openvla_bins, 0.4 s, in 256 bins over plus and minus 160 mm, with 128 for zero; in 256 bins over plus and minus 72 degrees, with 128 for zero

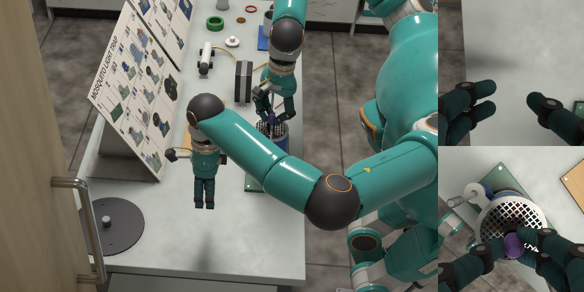R 128 -69 1455, -6 70 71, -74 -51 44, 9, tips 0 -13 145, 12 13 146, -12 12 145. L -26 104 1315, -1 72 70, 9 -69 71, 29, tips 0 24 146, 12 -22 147, -12 -22 146. Base. Camera 1140, 1 -72 -69

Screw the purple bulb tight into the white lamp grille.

127 128 128 127 181 179 0 128 128 128 128 128 128 128 128 128 128 128 128 128 128 128 58 128 128 128 128 128 128 128 128 128 128 128 128
